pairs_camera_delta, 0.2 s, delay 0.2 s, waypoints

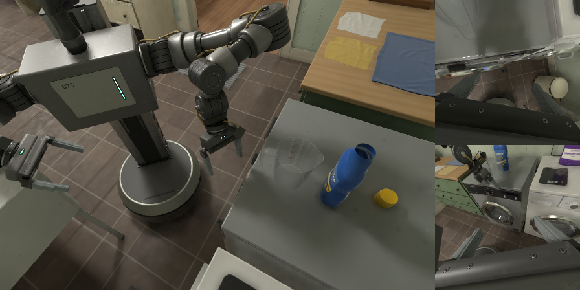R -384 59 620, 86 28 42, 3 80 -60, 110. L 25 55 763, 20 82 53, -79 45 -41, 110. Camera 721, -7 -56 -82

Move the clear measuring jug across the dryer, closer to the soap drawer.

R: position x=+0 y=+0 z=+0 | L: position x=+32 y=-14 z=-21 rotation rx=-1.2 ry=+3.6 rz=-10.9
